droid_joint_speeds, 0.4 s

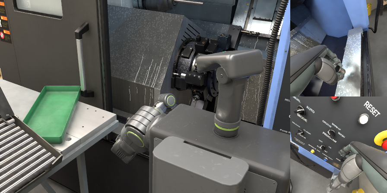R joints 49 127 135 122 -75 51, 337 -366 1289, 0 0 -100, 100 0 0, 114, tips 18 -13 147, 25 124 148, 5 125 149, -15 125 145, -33 123 122. L joints 25 36 89 64 -86 -42, 645 378 783, 0 -1 -100, -59 81 -1, 16, tips 18 -34 148, 25 -69 149, 4 -68 149, -15 -64 145, -33 -65 130. Torso joints 671. Camera -669 -224 1754, 75 49 -45, 55 -84 0

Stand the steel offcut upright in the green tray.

[0.00, 0.00, 0.00, 0.00, 0.00, 0.00, 0.00, 0.000, 0.000, 0.000, 0.000, 0.000, 0.000, 0.000, 0.000, 0.000, 0.000, 0.000, 0.000, 0.000, 0.000, 0.000, 0.16, 0.17, 0.00, 0.27, -0.25, -0.13, 0.98, 0.000, 0.000, 0.000, 0.000, 0.000, 0.000, 0.000, 0.000, 0.000, 0.000, 0.000, 0.000, 0.000, 0.000, 0.000, 0.000]
